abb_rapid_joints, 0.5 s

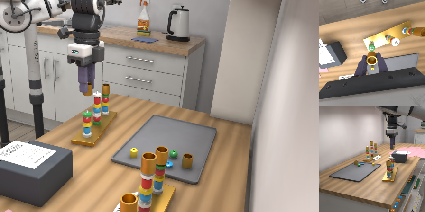R joints -63 107 85 131 74 83 -82, 596 -29 171, 0 1 -100, -25 97 1, 27. Torso joints 641. Base. Camera 1141 -587 436, -45 81 -37, 85 52 9
MoveAbsJ [-62.7,107.4,84.9,130.7,73.8,82.9,-82.3], vmax, fine, tool0;
g_MoveTo 27.1;
Set_torso [641.1];
Set_base [0.0,0.0,0.0];

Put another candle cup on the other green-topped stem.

MoveAbsJ [-61.5,105.2,91.0,132.1,79.5,79.6,-84.1], vmax, fine, tool0;
g_MoveTo 17.3;
Set_base [0.1,0.0,0.0];
